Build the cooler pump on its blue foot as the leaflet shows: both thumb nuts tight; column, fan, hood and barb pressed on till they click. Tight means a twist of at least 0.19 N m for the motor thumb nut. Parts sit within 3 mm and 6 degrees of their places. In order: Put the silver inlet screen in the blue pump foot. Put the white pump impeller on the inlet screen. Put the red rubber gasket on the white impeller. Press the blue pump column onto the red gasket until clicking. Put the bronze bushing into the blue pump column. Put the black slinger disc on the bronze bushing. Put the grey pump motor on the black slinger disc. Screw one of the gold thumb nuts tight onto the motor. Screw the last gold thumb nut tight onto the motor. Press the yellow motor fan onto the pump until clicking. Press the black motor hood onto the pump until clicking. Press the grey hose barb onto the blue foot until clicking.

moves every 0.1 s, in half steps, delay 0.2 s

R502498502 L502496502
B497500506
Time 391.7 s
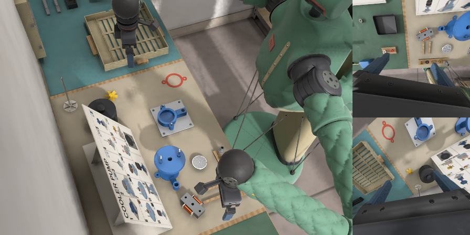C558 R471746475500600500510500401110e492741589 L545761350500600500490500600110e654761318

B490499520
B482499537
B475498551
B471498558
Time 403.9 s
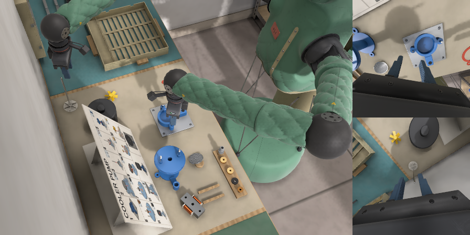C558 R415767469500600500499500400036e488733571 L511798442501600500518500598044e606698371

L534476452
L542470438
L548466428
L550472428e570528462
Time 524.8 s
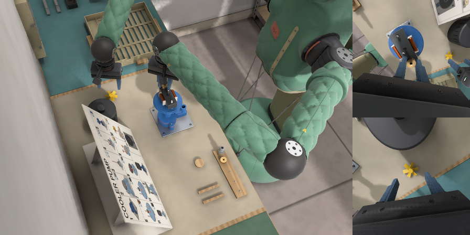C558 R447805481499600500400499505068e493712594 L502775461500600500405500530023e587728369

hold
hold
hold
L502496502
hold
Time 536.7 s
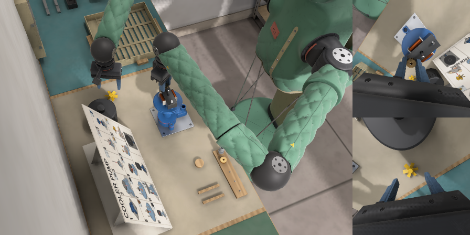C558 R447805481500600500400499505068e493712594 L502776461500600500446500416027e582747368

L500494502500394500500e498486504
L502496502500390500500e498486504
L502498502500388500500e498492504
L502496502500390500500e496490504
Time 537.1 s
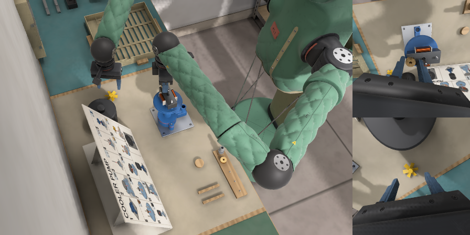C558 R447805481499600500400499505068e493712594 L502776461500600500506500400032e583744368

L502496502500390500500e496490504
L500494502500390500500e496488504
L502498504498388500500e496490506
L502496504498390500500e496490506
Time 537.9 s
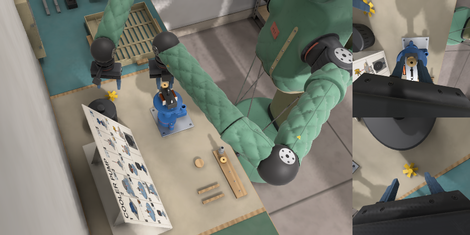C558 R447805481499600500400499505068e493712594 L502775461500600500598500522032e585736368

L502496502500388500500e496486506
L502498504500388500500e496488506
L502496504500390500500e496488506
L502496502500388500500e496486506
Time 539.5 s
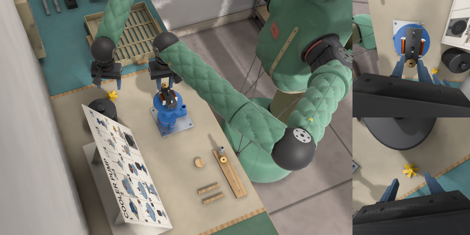C558 R447805481500600500400499505068e493712594 L502776461500600500406500467032e590717371

L502498502500500500483
hold
hold
L500496502
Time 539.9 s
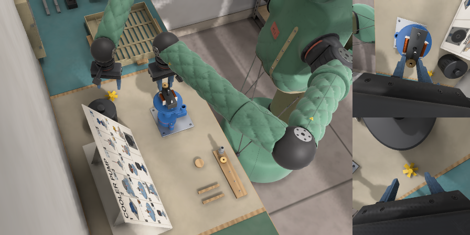C558 R447805481499600500400499505068e493712594 L502776461500600500408500460024e591716371

hold
L500496502498500500491
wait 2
L500496502500546502500
L500496502500592502500e486530498
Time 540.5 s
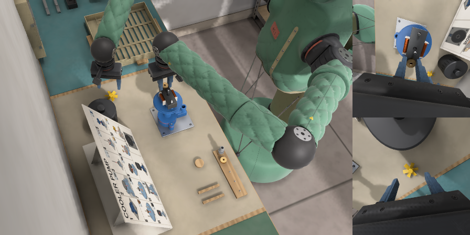C558 R447805481499600500400499505068e493712594 L502776461500600500408500460024e590716371

L500496502500610500500e484532498
L502496504500610500500e484534498
L502496504500610500500e484534498
L502496504500610500500e484534498
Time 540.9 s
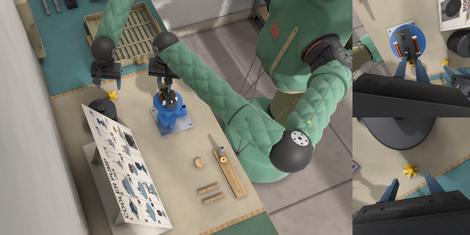C558 R447805481500600500400500505068e493712594 L502776461500600500402500522024e589719371

L504496504500612500500e484534498
L504496502500612500500e486534500
L504496502500612498500e486534500
L504498502500612498500e486532500
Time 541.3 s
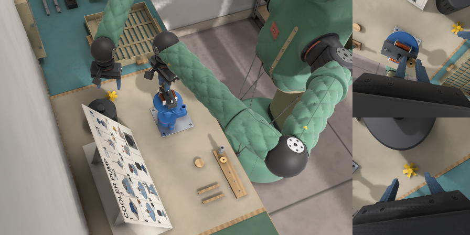C558 R446805481500600500400499505068e493712594 L501776461499600500449500586024e588725369

L504498500500612498500e486530500
L504498500500610500500e486530500
L504498500500610500500e486532502
L504498498498612500500e486530502
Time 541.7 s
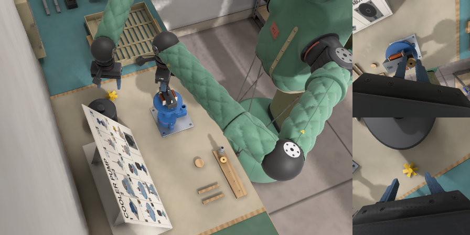C558 R447805481499600500400499505068e493712594 L501776462500600500528500596023e587730369

L504498498498612498500e486530502
L504498498498610498500e486526502
L504498498498612500500e488526504
L504498496498610500500e488526504
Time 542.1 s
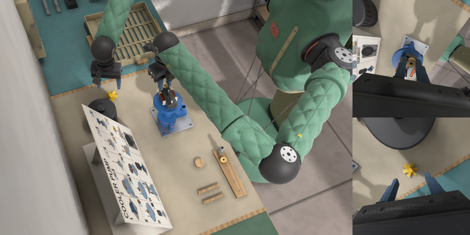C558 R447805481499600500400499505068e493712594 L501776462500600501589500545023e586734368

L502498496498612500500e488528504
L502496496500610500500e488524504
L502496496500610500500e488524504
L500496496498612500500e488524504
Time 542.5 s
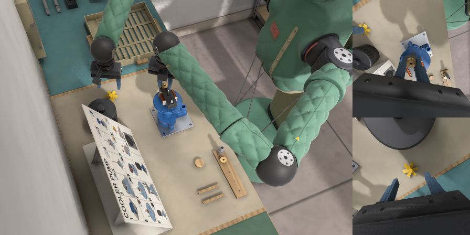C558 R447805481499600500400499505068e493712594 L502776462500600500594500466023e585739368

L500496496498612502500e488524504
L500496498500610502500e490522504
L500496498500610502500e490520504
L498496498500612500500e488524506
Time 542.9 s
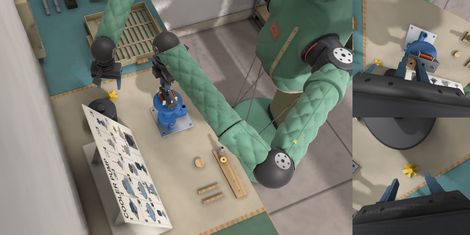C558 R447805481500600500400499505068e493712594 L502776462501600500539500408023e583743368

L498496500500612500500e488522506
L498496500500602502500e490522504
L498496500500566502500
hold
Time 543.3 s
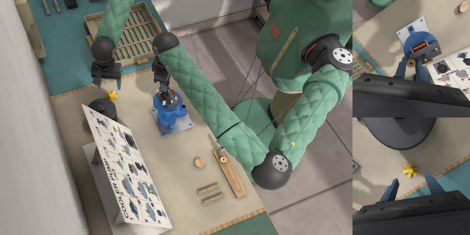C558 R447805481500600500400499505068e493713594 L502776462501600500460500408023e582746369

hold
hold
L502498502500500500500
hold
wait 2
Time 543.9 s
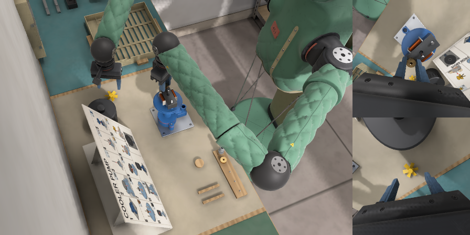C558 R447805481500600500400500505068e493712594 L502776461501600500442500419023e582747369

L502498502500500500500
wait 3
L502496502500492500514
L500496502500456502510
L500496500500420502500
L502496500500398500500e498492502
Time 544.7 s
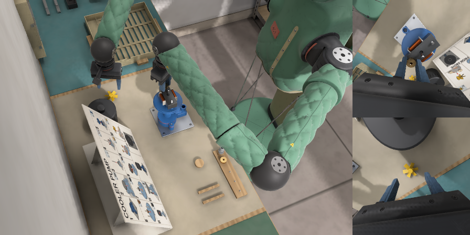C558 R447805481500600500400499505068e493712594 L502776461501600500444500417023e582747369

L502496502500392500500e498486504
L502496504498392500500e496488504
L502496504498390500500e496492504
L500494502500390500500e496490504
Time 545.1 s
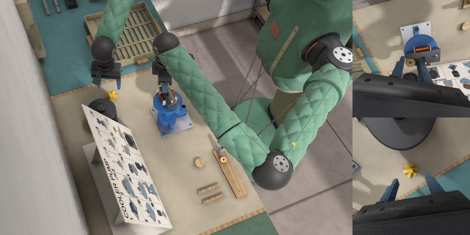C558 R447805481499600500400499505068e493712594 L502776461500600500508500400033e583744368

L502498502500388500500e498492504
L502496502500390500500e498488504
L502498504500388500500e498490504
L500496502500386500500e496488504
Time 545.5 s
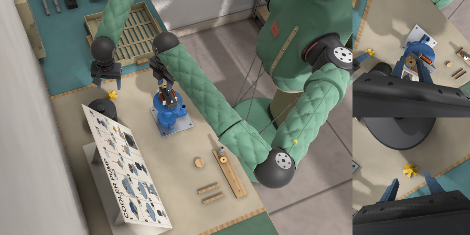C558 R447805481499600500400499505068e493712594 L502776461500600500578500437033e584741368

L502496502500388500500e496490504
L502496502500388500500e498488504
L502498502500390500500e496490506
L500496502500390500500e496490506
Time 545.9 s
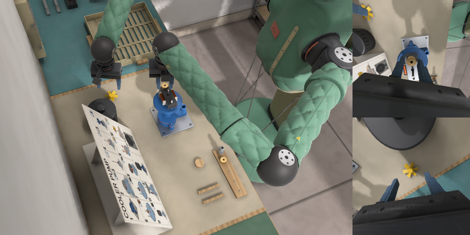C558 R447805481499600500400499505068e493712594 L502775461500600500599500515033e585737368

L502496504500390500500e496488506
L502498504500390500500e496488506
L502496504500390500500e496486506
L502496502500388500500e496486506
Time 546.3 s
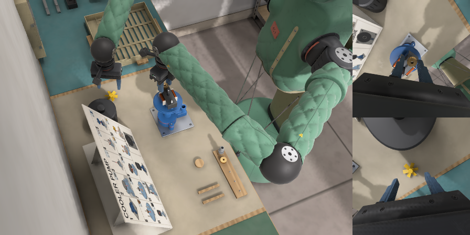C558 R447805481500600500400500505068e493712594 L502776461500600500557500582033e586733368

L502498502500388500500e496488506
L502496502500388500500e496486506
L502498504500390500500e496486508
L502496504500390500500e496484508
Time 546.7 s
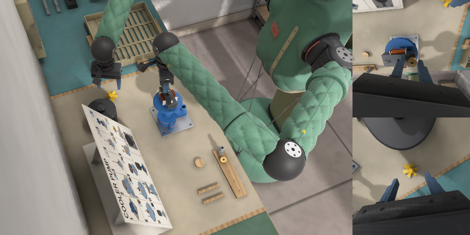C558 R447805481499600500400499505068e493712594 L502776461500600500479500598033e587728369

L502496502500388500500e496484508
L500496502500390500500e496484508
L502498502500390500500e496484508
L502496502500390500500e496484510
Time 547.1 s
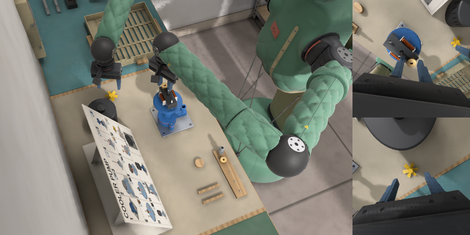C558 R447805481499600500400499505068e493712594 L502776461500600500414500551033e588723369

L502494502498390500500e496482510
L502498504498426500500e494492508
L500496504500470502500
hold
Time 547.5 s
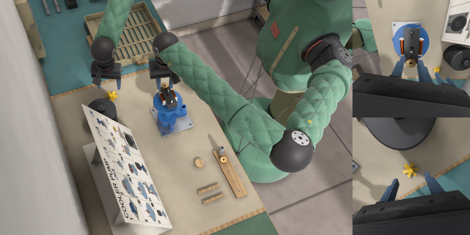C558 R447805481500600500400500505068e493712594 L502776461500600500404500473033e590718371

L502496502500500500482
hold
L502498502
hold
hold
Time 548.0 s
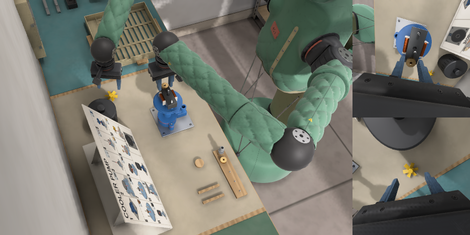C558 R447805481499600500400499505068e493712594 L502776461500600500408500460033e590717371

hold
hold
hold
L500496502500546500500
L500496502500592500500e484530498
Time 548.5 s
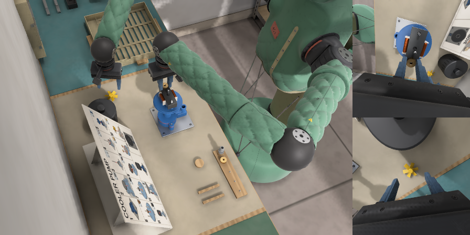C558 R447805481499600500400499505068e493712594 L502776461500600500408500460024e590717371

L500496502500610500500e484532498
L502496502500612500500e484532498
L502496502500610500500e486534498
L502496502500610500500e486532500
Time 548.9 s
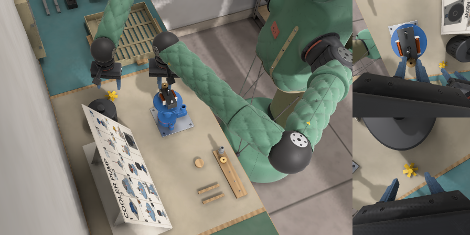C558 R447805481499600500400499505068e493712594 L502776461500600500401500512024e589721370

L502496502500612500500e486532500
L504498502500614500500e486532500
L504498502500614500500e486532500
L504498502500612500500e486532500
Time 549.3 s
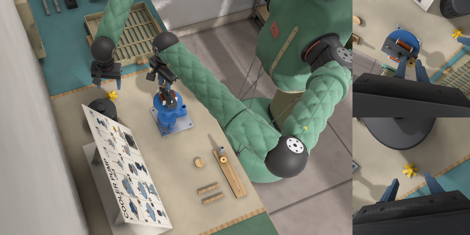C558 R447805481500600500400500505068e493712594 L502776461500600500440500580024e588726369

L504498500500608500500e484530502
L504498500500610500500e486530502
L504498500500612498500e486530504
L504498500498612498500e486530504
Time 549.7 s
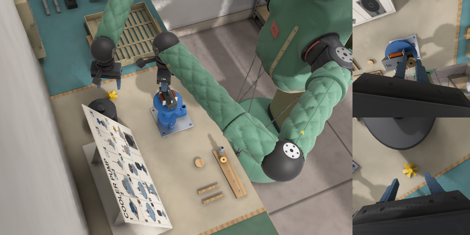C558 R446805481500600500400500505068e493712594 L501776462500600500518500598024e586731368

L504498500498612500500e486528504
L502498500498612500500e486526502
L502498500500612500500e486526504
L502498498500610500500e488526504
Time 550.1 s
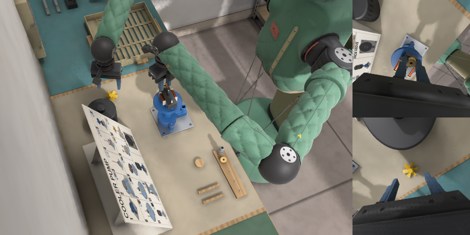C558 R447805481500600500400500505068e493712594 L502776462500600500584500554023e585735368

L502498498500612500500e488528504
L502498498498612500500e488526504
L502498498498610502500e488524504
L500498498500610502500e490524504
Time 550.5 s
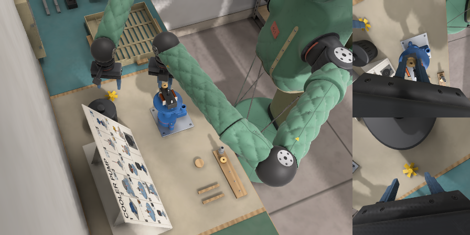C558 R447805481500600500400500505068e493712594 L502776462501600501597499474023e584739368

L500498498500610500500e490522504
L500498498500610500500e490524504
L500498498500612500500e490522504
L500498500500610502500e490522504
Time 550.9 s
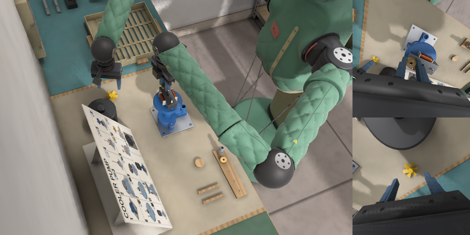C558 R447805481500600500400499505068e493712594 L502776462501600500548500412023e583743368

L500498500500612502500e490524504
L502498500500606502500e492524502
L502498500500566500500e492518504
hold
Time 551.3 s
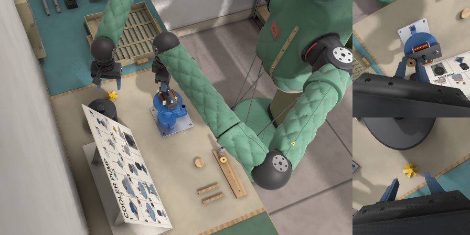C558 R447805481499600500400499505068e493712594 L502776462500600500468500405023e582746368

L502498500500504500500
hold
hold
L502498502500500500500
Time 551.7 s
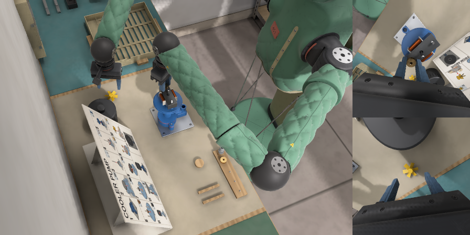C558 R447805481500600500400500505068e493712594 L502776462500600500442500419023e582748368

hold
hold
hold
L502498502500500500500
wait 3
L502498502500492500515
L502498502498458500509
L502498500498422500500
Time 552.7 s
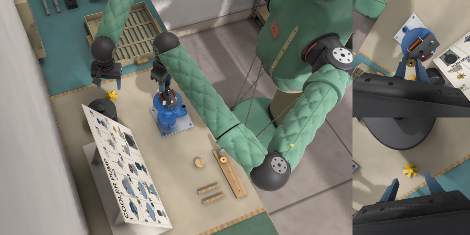C558 R447805481499600500400499505068e493712594 L502776462500600500441500419023e582748368

L500496500500400500500e498492502
L500496502500394500500e498488502
L502494502500388500500e498488504
L502496504500388500500e498490504
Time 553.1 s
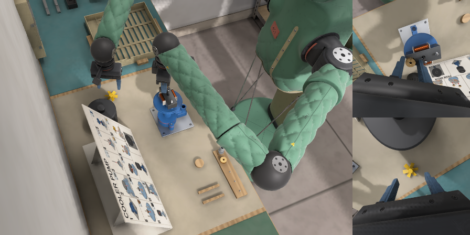C558 R447805481500600500400500505068e493712594 L502776461500600500496500400032e583746368

L500494502500388500500e496490504
L500494502498388500500e496490504
L502496502498388500500e498490502
L502498504500388500500e498492504
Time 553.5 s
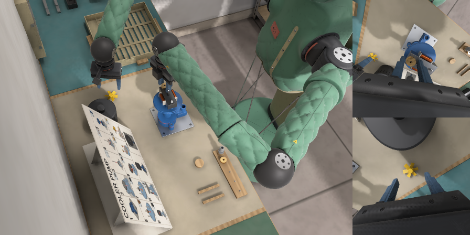C558 R447805481499600500400499505068e493712594 L501775461501600500571500430032e583742368

L502496502500386500500e498488504
L502498502500388500500e498490504
L502496502500388500500e498488504
L502498504500386500500e496490504
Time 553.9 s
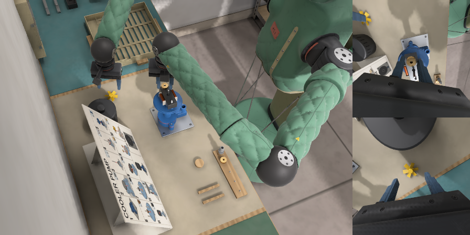C558 R447805481500600500400500505068e493712594 L502776461501600500600499505032e585738368

L502496504500386500500e496488506
L502496504500386500500e496486506
L502498502500386500500e496488506
L502496502500390500500e496486506
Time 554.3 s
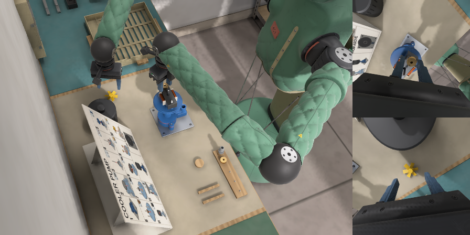C558 R447805481499600500400499505068e493712594 L502776461500600500564499577032e586734368

L502498502500388500500e496488506
L502498502500388500500e496486506
L502496502500386500500e496484508
L502496502500390500500e496486508
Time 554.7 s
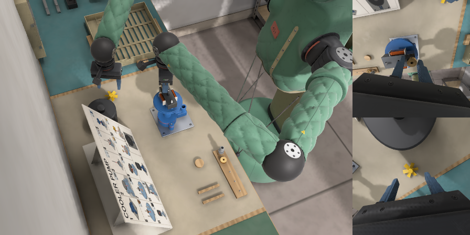C558 R447805481499600500400499505068e493712594 L502776461500600500486500599032e587730369

L502496504500422500500
L500496504500464500500
hold
L502498502500500500483
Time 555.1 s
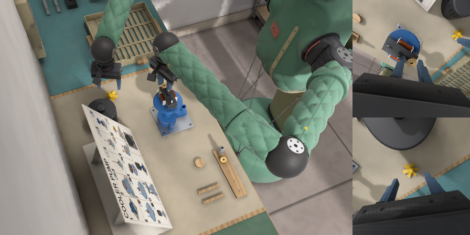C558 R447805481499600500400499505068e493712594 L502776461500600500428500570032e588725369

hold
hold
hold
hold
